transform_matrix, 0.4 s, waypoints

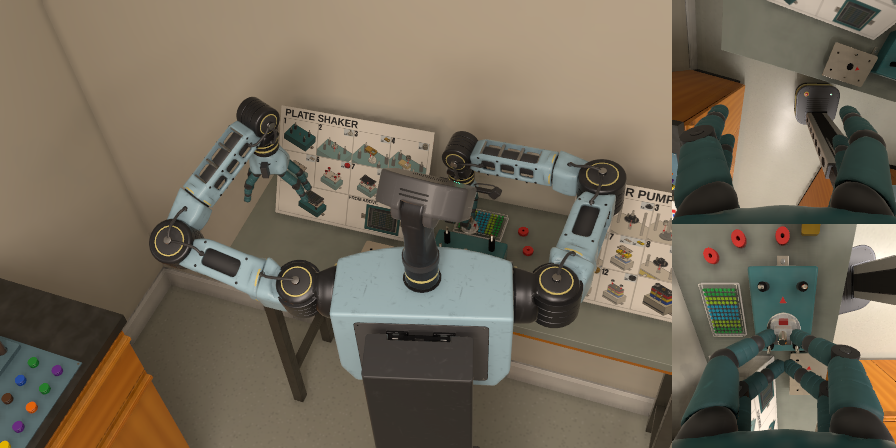R 448 -60 177, -1 -1 -100, -97 26 0, 12, tips 19 -15 131, 19 14 131, -19 6 128, -19 -6 128. L 379 347 345, 0 0 -100, 0 -100 0, 112, tips 19 66 131, 19 -66 131, -19 -66 131, -19 66 131. Base. Camera -830 -96 1638, 64 17 -75, 12 -99 -12
right matrix: -0.258 -0.966 -0.006 0.448 -0.966 0.258 -0.006 -0.060 0.008 0.004 -1.000 0.177; gripper: 0.012; thumb: 0.019 -0.015 0.131; index: 0.019 0.014 0.131; middle: -0.019 0.006 0.128; ring: -0.019 -0.006 0.128
left matrix: 1.000 0.000 -0.001 0.379 0.000 -1.000 -0.001 0.347 -0.001 0.001 -1.000 0.345; gripper: 0.112; thumb: 0.019 0.066 0.131; index: 0.019 -0.066 0.131; middle: -0.019 -0.066 0.131; ring: -0.019 0.066 0.131
base: 0.000 0.000 0.000

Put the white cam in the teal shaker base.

right matrix: -0.258 -0.966 -0.002 0.450 -0.966 0.258 -0.004 -0.050 0.004 0.001 -1.000 0.100; gripper: 0.000; thumb: 0.019 -0.004 0.127; index: 0.019 -0.003 0.123; middle: -0.019 -0.002 0.124; ring: -0.019 0.002 0.124
left matrix: 1.000 0.000 -0.002 0.379 0.000 -1.000 -0.001 0.347 -0.002 0.001 -1.000 0.344
